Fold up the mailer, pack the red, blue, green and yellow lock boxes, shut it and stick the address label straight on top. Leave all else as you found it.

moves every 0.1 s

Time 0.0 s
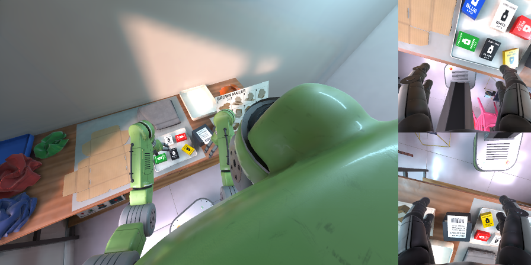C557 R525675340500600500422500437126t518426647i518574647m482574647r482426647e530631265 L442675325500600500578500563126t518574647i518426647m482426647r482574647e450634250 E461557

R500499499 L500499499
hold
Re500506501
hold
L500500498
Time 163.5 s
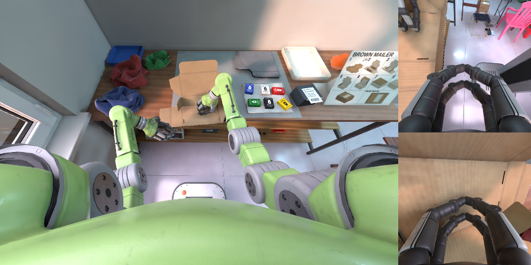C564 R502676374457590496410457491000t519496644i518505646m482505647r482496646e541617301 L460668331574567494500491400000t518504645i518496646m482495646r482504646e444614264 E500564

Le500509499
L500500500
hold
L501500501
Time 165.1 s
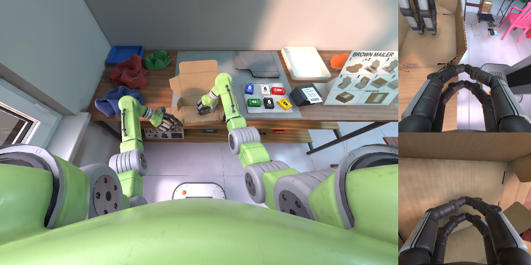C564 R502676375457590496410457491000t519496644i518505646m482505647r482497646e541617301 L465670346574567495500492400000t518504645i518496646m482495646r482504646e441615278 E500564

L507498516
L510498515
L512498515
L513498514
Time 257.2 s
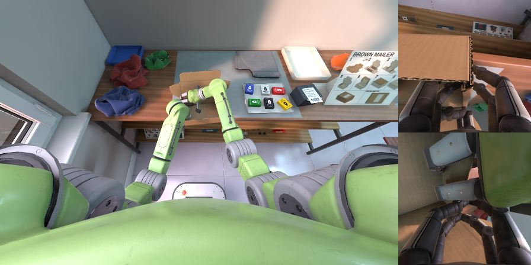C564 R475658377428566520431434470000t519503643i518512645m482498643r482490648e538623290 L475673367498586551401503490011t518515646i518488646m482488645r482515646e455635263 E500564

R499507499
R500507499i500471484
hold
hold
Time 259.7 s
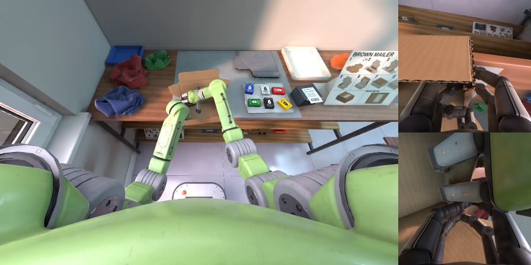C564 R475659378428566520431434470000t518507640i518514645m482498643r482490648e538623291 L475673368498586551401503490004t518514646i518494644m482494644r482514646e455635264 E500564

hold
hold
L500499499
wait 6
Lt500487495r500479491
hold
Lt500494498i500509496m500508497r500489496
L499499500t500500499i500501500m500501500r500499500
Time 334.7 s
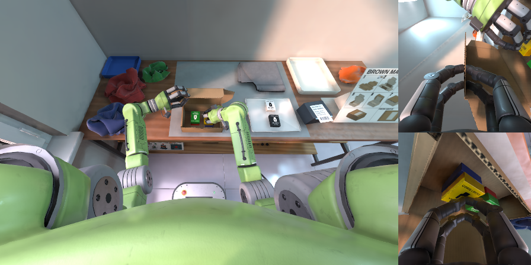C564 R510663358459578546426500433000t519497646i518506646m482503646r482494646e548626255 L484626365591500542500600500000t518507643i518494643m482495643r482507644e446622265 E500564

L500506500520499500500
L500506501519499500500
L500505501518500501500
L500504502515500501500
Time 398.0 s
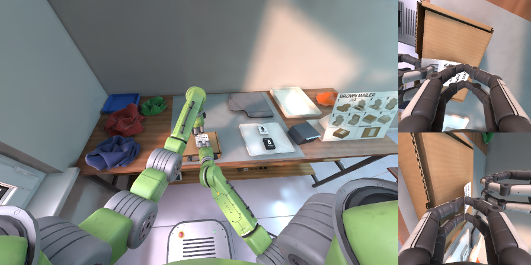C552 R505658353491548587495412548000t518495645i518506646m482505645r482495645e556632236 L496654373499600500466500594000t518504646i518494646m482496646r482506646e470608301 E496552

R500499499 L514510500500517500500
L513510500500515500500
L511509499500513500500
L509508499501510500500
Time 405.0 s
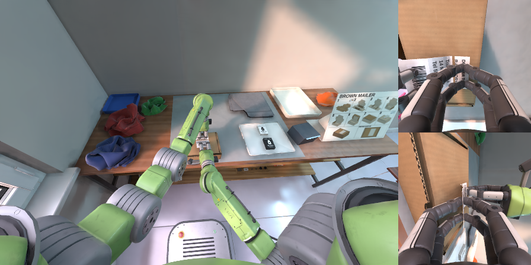C552 R505658352490539591497408539000t518492645i518503644m482503644r482492644e558633234 L503663374499600501490499600000t518504646i518494646m482496646r482506646e474609302 E496552

hold
hold
R499498500t500514493i500480489m500481489r500520490
R499496500t500505498i500493497m500493497r500507497
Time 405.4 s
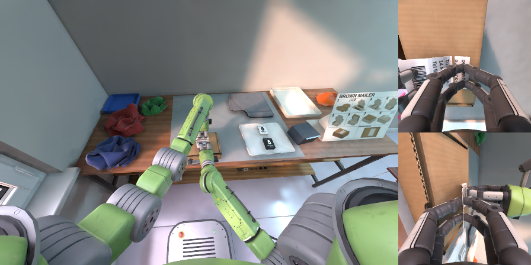C552 R505658353490539591497408539000t518492645i518503644m482503644r482492644e558633235 L503663374499600501490499599000t518504646i518494646m482496646r482506646e474609303 E496552

R499495501t500499500i500501500m500501500r500499500
R499495501i500500499m500500499r500500499
R499494501i500501500m500501500r500500499
R499494501i500499500m500499500r500501500
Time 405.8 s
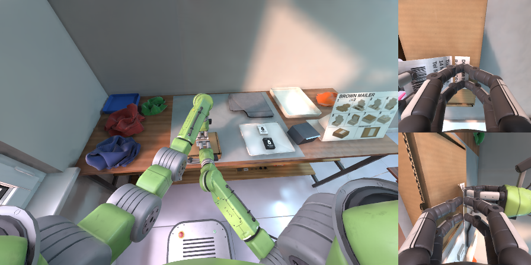C552 R505656353490539591496408539000t518490645i518504645m482504644r482490645e558633235 L503663374499600501490499600000t518504646i518494646m482496646r482506646e474609303 E496552

R499495501t500498499i500502500m500503500r500498500
R500495500t500490500i500513501m500513501r500491501
Rt500482500i500520501m500521501r500481500
Rt500480500i500520502m500519502r500479500
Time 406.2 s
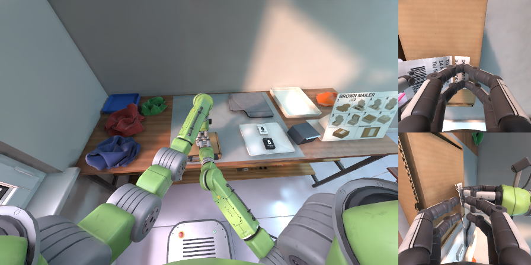C552 R505654354490539591497408539017t518481646i518514646m482514645r482482646e557632235 L503663374499600501490499599000t518504646i518494646m482496646r482506646e474609303 E496552

Rt500482500i500513501r500481500
Rt500488500m500506501r500487500
Rt500496500i500496499m500497499r500497500
Rt500514499i500482495m500483495r500519497
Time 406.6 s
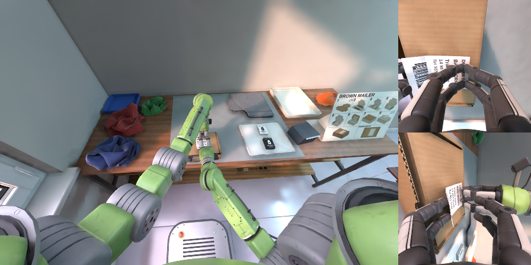C552 R505654354490539591497408539047t518463646i518526647m482526647r482464646e557632235 L503663374499600501490499599000t518504646i518494646m482496646r482506646e474609303 E496552

Rt500525495i500470489m500471489r500534491
Rt500526493i500470486m500470487r500536488
R500500501t500513496i500485493m500484493r500520493
R500498499t500506500i500497501m500497501r500509498
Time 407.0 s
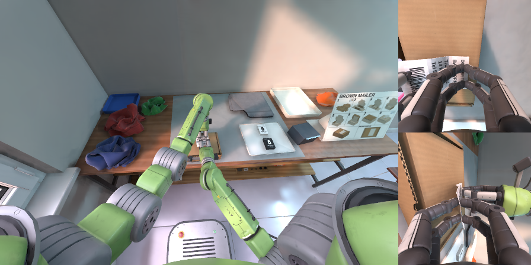C552 R505655354490539591497408539000t518485642i518499637m482500638r482488642e557632235 L503663374499600501490499599000t518504646i518494646m482496646r482506646e474609303 E496552

Rt500501502i500504505m500502504r500503501
Rt500498502i500506505m500504504r500499502
Rt500493503i500509505m500508505r500493503
Rt500494502i500509504m500508504r500494502
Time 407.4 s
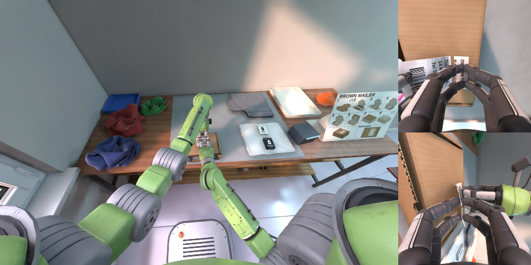C552 R505654354490539591497408539004t518484644i518504642m482505642r482487644e557632235 L503663374499600501490499599000t518504646i518494646m482496646r482506646e474609303 E496552

Rm500507503
Rt500498501i500505502m500505502r500496501
Rt500498500
Ri500503501m500503501r500497501
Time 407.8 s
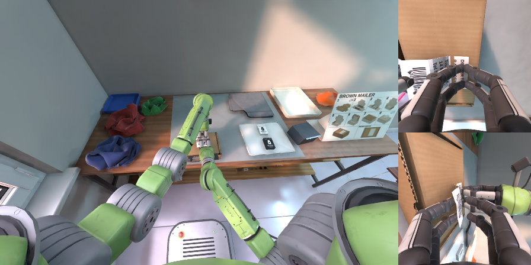C552 R505654354490539591497408539017t518479646i518511645m482512646r482481646e557632235 L503663374499600501490499599000t518504646i518494646m482496646r482506646e474609303 E496552

Rt500498500
Rm500502500
Rr500498500
Ri500501500
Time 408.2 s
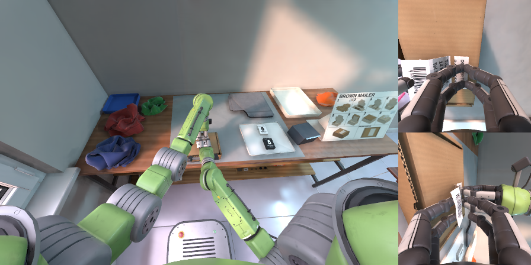C552 R505654354490539591497408539020t518477646i518513646m482514646r482480646e557632235 L503663374499600501490499599000t518504646i518494646m482496646r482506646e474609303 E496552

hold
hold
Rm500501500
hold
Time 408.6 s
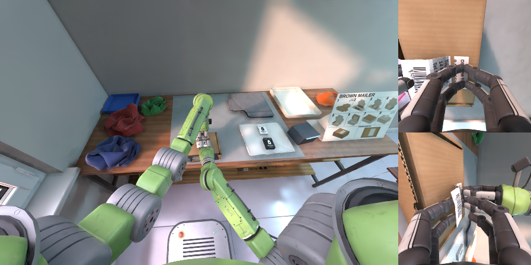C552 R505654354490539591497408539021t518477646i518514646m482515646r482478646e557632235 L503663374499600501490499599000t518504646i518494646m482496646r482506646e474609303 E496552

hold
hold
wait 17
R499500497
R500500495
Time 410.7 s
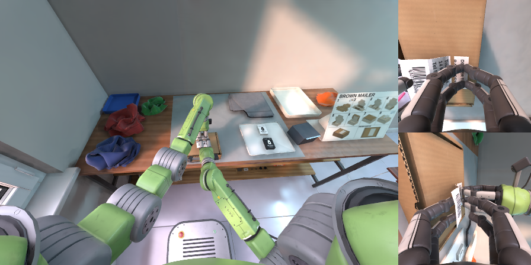C552 R505654353490539591497408539021t518477646i518514646m482515646r482478646e558632235 L503663374499600501490499600000t518504646i518494646m482496646r482506646e474609303 E496552

R500499495
R500499495
R500500494
R500500492 L499505497499500500500
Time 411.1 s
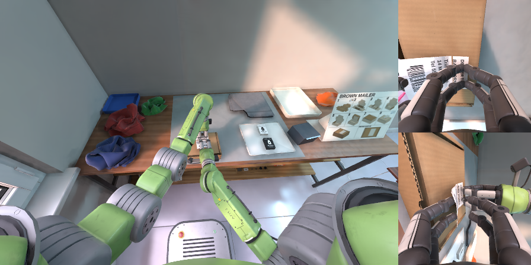C552 R505654352490539592496408539022t518476647i518514646m482515646r482476647e559632234 L503663374499600501490499600000t518504646i518494646m482496646r482506646e474609302 E496552

hold
hold
R499499497500500500500 L498505498
Lt500482490i500527484m500526484r500474485
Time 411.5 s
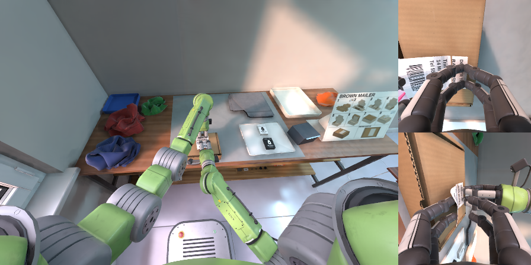C552 R505654351490539592497408539023t518475647i518514646m482515646r482476647e559632233 L503663374499600501490499600000t518504646i518494646m482496646r482506646e474609303 E496552

Lt500486493i500521489m500520489r500480490
Lt500491496i500515493m500514493r500486494
R500498500t500500499i500504501m500504501r500500499
R499498503t500501500i500507501m500506501r500501500 Lt500489495i500516493m500515493r500485493
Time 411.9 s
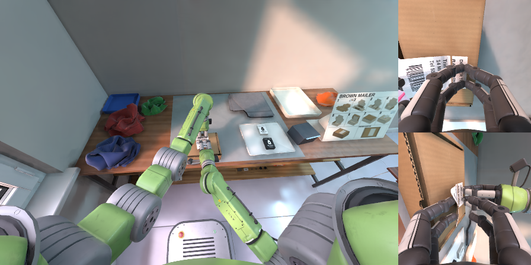C552 R505654351490539592497408539024t518476646i518515646m482516646r482477646e559632233 L503663374499600501490499599000t518504646i518494646m482496646r482506646e474609303 E496552

R499497504t500495500i500515501m500513501r500494500 Li500518492m500516492r500483492
R499497504t500499500i500508500m500507500r500498500 Lt500487494i500519491m500518491r500482491
R499497503501500500500t500493500i500510500m500510500r500492500 Lt500487493i500520490m500519490r500481490
R499497502502500500500t500489500i500511500m500511500r500487500 Lt500486493i500521489m500520489r500480489
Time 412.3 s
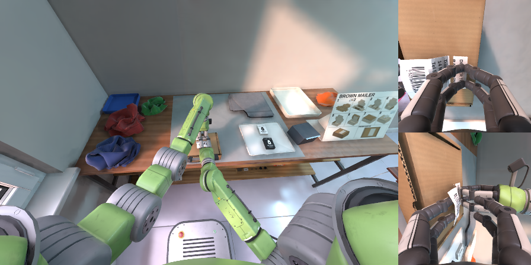C552 R505653353490538592497408538039t518472647i518527647m482527647r482472646e558632235 L503663374499600501490499599000t518504646i518494646m482496646r482506646e474609303 E496552

Rt500487500r500485500 Lt500485492i500522488m500521488r500478488
Rt500489500m500507500r500487500 Lt500484491i500523487m500522487r500477487
Rr500492500 Lt500483491i500525487m500524487r500476487
R500500500 Lt500483490i500526485m500525485r500475485
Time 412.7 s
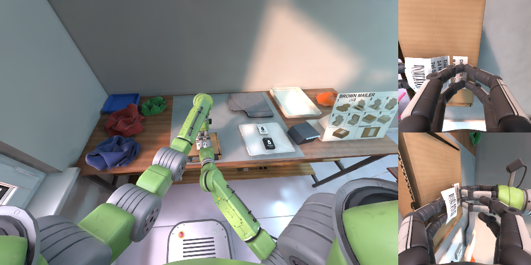C552 R505652353490537592497407537060t518459647i518535647m482535647r482459646e558632235 L503663374499600501490499600000t518504646i518494646m482496646r482506646e474609303 E496552

Rt500506499i500490498m500490498r500509499 Lt500485492i500522488m500521488r500479488
Rt500518497i500477494m500477494r500524496 L498506498t500490495i500516493m500515493r500485493
Rt500526494i500467489m500466489r500536491 L498508498t500494498i500509497m500508497r500492497
Rt500518496i500477493m500477493r500525494 L498509498i500510496r500491496
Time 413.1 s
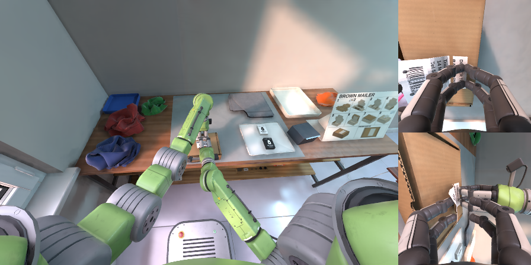C552 R505653353490537592497407537016t518479643i518511640m482511640r482481643e558632235 L503663375499600501490499600000t518505646i518494646m482496646r482507646e474609303 E496552

Rt500510499i500488498m500488498r500514497 L498510498t500493497i500511496m500510496r500490496
Rt500503502i500500504m500500504r500504501 L498511498t500492496i500513495m500512495r500488495
Rt500500503i500504505m500504505r500500502 L498512498t500491496i500514494m500513494r500487494
Ri500505504m500505504 Lt500490495i500515493m500514493r500485493
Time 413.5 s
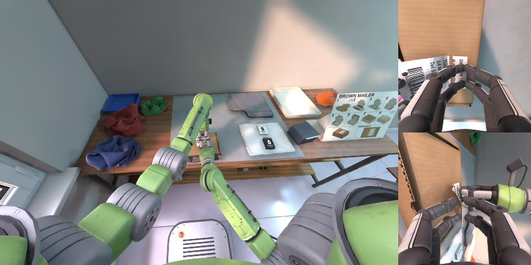C552 R505653353490537592497407537009t518483645i518508643m482507643r482485645e558632235 L503663375499600501490499600000t518505646i518494646m482496646r482507646e474609304 E496552

R499499500r500499501 Li500517492m500515492r500484492
Rt500500501i500502502m500502502 Lt500488494i500518491m500517491r500483491
Ri500502502m500502502r500499501 Li500519491m500518491r500482491
Rt500499501i500502502m500502502r500498501 Lt500487493i500520490m500519490r500481490
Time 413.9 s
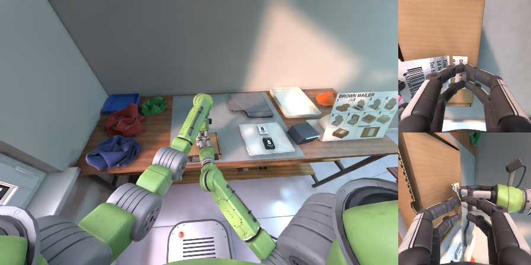C552 R505652353490537592497407537012t518483646i518511645m482511645r482484645e558632235 L503663375499600501490499600000t518505646i518494646m482496646r482506646e474609304 E496552

R500500499t500500501r500499501 Lt500486492i500521489m500520489r500480489
R500501497 Lt500485492i500522488m500521488r500479488
R500501496 Lt500484492i500523488m500522488r500477488
R500500496e503503497 Lt500483491i500525487m500523487r500476487e499503498
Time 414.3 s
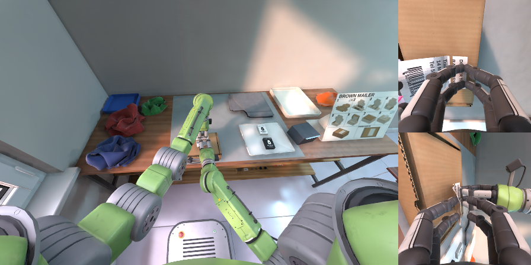C552 R505653352490537592497407537015t518481647i518512646m482512646r482481647e559632234 L503663375499600501490499600000t518504646i518494646m482496646r482506646e474609304 E496552

R500499496t500501499i500501500 Li500526486m500525486r500475486
R500499495m500501500r500501499 Lt500482490i500527485m500526485r500474485
R500499495 Li500528484m500527484r500473484
R500498495 Lt500480489i500529483m500528483r500472483
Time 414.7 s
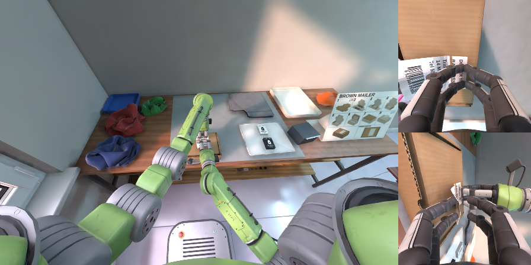C552 R505653351490537592497407537018t518478648i518513646m482513646r482479648e560633234 L503663375499600501490499600000t518504646i518494646m482496646r482506646e474608303 E496552

Lt500480488i500530482m500529482r500471482
Lt500479487i500531481m500530481r500470481
hold
Lt500482491i500526486m500525486r500475486
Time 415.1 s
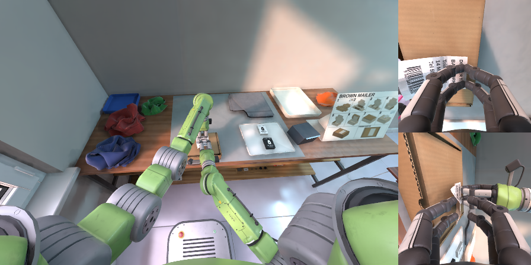C552 R505652350490537592497407537018t518479647i518513646m482513646r482479647e560632233 L503663375499600501490499600000t518504646i518494645m482496645r482506646e474608304 E496552

Rr500503499 Lt500487493i500520490m500519490r500481490
R499499501501500500500t500498500i500506501m500506501r500498500 Lt500491496i500515494m500514494r500486494
R499499504502500500500t500501499i500505500m500505500r500502499 Lt500490495i500516493m500515493r500485493
R499499505503500501500t500495499i500512500m500512500r500495499 Lt500488495i500518492m500517492r500483492
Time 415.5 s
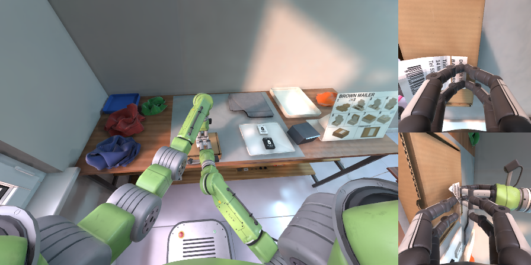C552 R505652351490535593497406535022t518479647i518517646m482517647r482479647e560633234 L503663375499600501490499600000t518504646i518494646m482496646r482506646e474608304 E496552

R499498505504500501500t501500500i500505500m500505500r500500499 Lt500488494i500519491m500518491r500482491
R499496505505500501500t501494500i500509500m500509500r500494500 Lt500487493i500520490m500519490r500481490
R499494504506500500500i500504500m500504500r500497500 Lt500486493i500522489m500520489r500480489
R500493502507500500500t500490499i500509500m500509500r500492500 Lt500485492i500523488m500522488r500478488
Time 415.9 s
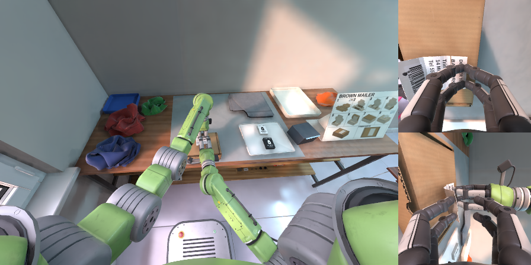C552 R505650353490528596498404527036t519474647i518525646m482525646r482475646e560634234 L503663375499600501490499600000t518504646i518494646m482496646r482506646e474608304 E496552

R500493501508500501500t500495500i500502500m500503500r500497500 Lt500484492i500524488r500477488
R500494501507500501500t500491500i500507500m500507500r500493500 Lt500483491i500525486m500524486r500476486
R499494501507500500500t500487500i500510500m500510500r500490500 Li500526486m500525486r500475486
Rt499481499i500515500m500515500r500484500 Lt500482490i500527485m500526485r500474485
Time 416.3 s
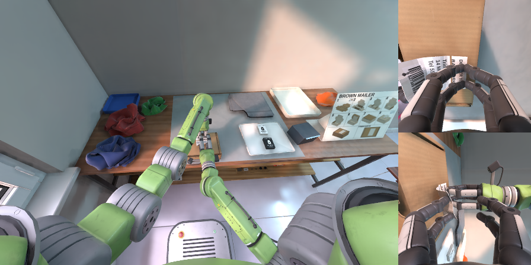C552 R505647353490519598499402518051t519464646i518532646m482532647r482469646e561635233 L503663375499600501490499600000t518504646i518494646m482496646r482506646e474608304 E496552

Rt499476498i500518500m500518500r500482500 Lt500481490i500528484m500527484r500473484
Rt499474497i500519500m500519500r500481500 Lt500480489i500529483m500528483r500472483
Rt500473496i500519500m500519500r500481500 Lt500479488i500530482m500529482r500471482
Rt500473495i500516500m500516500r500483500 Li500531481m500530481r500470481
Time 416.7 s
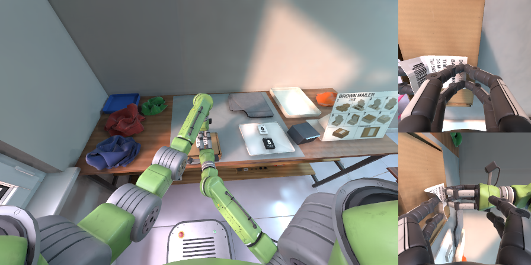C552 R505645353490516598499401516098t518442646i518556647m482556647r482444647e561635233 L503663375499600501490498600000t518504646i518494646m482496646r482506646e474608304 E496552

Rt500475495r500490500
Rt501491499
R499501501500500500500t501507503
Rt501511504
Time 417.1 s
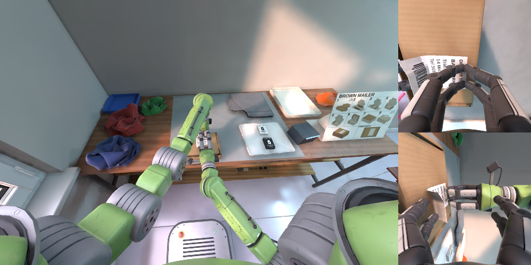C552 R505647353490517598499401517118t519429645i518563647m482563647r482437647e561635233 L503663375499600501490498600000t518504646i518494646m482496645r482506646e474608304 E496552

Rt500510503
hold
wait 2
Rt500499500i500502500m500502500r500498500
R500500499t500498500i500503500m500503500r500497500
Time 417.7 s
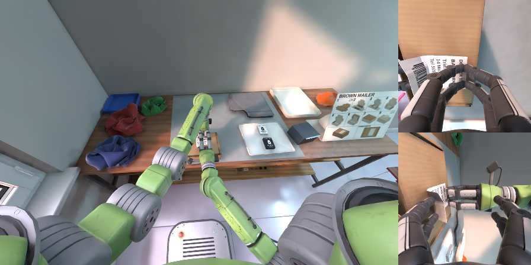C552 R505647353490517598499401517111t518436647i518563647m482563647r482437647e561635233 L503663375499600501490499600000t518504646i518494646m482496645r482506646e474608304 E496552

R500500497t500496500i500504500m500504500r500496500
R500499495t500495500i500505500m500504500r500495500
R500499495t500498500i500502500m500502500r500498500
R500499496t500496500i500504500m500504500r500496500
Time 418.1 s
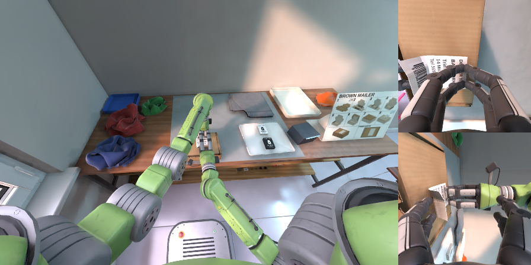C552 R505646351490517598499401517121t518431647i518569647m482568647r482431647e562635232 L503663375499600501490499600000t518504646i518494646m482496645r482506646e474608304 E496552

R500498497t500499500i500501500m500502500r500499500
R500498496t500495500i500505500m500505500r500495500
R500498496
hold
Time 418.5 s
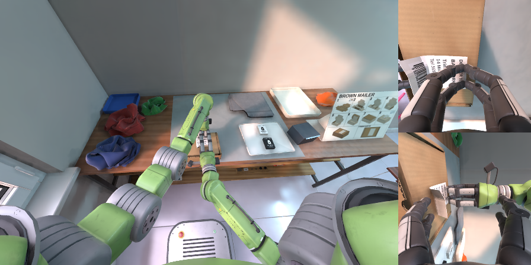C552 R505645349490517598499401517126t518427647i518573647m482573647r482427647e564634231 L503663375499600501490499600000t518504646i518494646m482496645r482506646e474608304 E496552

Rt500499500
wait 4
R499501501
hold
hold
hold
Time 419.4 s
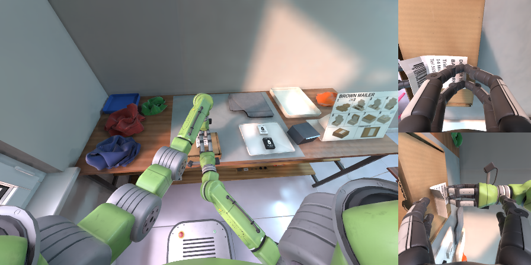C552 R505645349490517598499401517126t518426647i518574647m482574647r482426647e564634231 L503663375499600501490499600000t518504646i518494646m482496645r482506646e474608304 E496552

R502497496 L498510497
R505493490 L498509497
R511490485500502500500 L498507497
R517489484499504500500 L499506496
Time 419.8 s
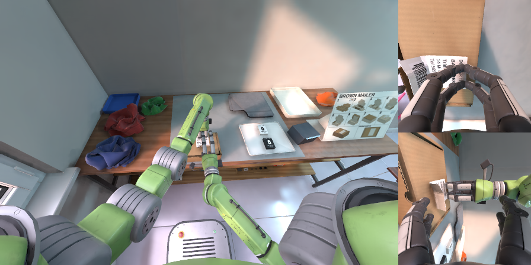C552 R509642344491517598499402517126t518426647i518574647m482574647r482426647e567632228 L503663374499600501490499600000t518504646i518494646m482496645r482506646e474608303 E496552

R524490489499507500500 L499506495
R528493494498509500500 L499506494
R530495497498511500500 L499506492
R531495498498511500500e499500492 L499507490t500483491i500525486m500524486r500476486e499503497
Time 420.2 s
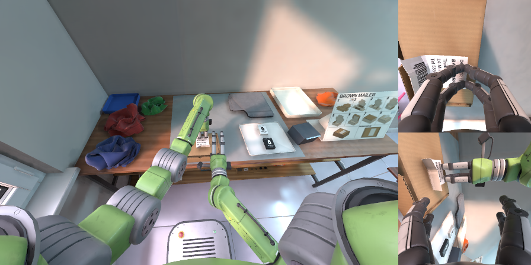C552 R521639342504520598502402520126t518426647i518574647m482574647r482426647e570629223 L503663373499600501490499600000t518504646i518495646m482496645r482506646e474609302 E496552

R532495499499511500500 L499507490r500475486
R531496499499511500500 L499507490t500482490i500526485m500525485r500474485
R527497499498510500500 L499507490t500481489i500528484m500526484r500473484
R522497499498509500500 L499507491t500480489i500529483m500527483r500472483
